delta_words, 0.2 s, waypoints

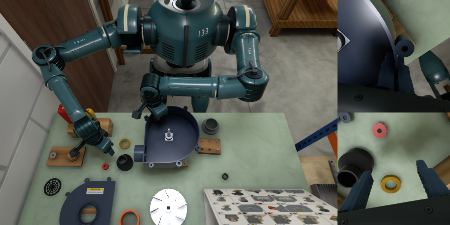R -277 780 271, 0 100 0, -86 0 50, 68. L -59 691 376, 0 100 0, -62 0 79, 3. Base. Camera 1635, -1 87 50, 100 1 0

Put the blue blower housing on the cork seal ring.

R right 16 away 14 ccw 11 L right 1 up 1 open 16 B500500500
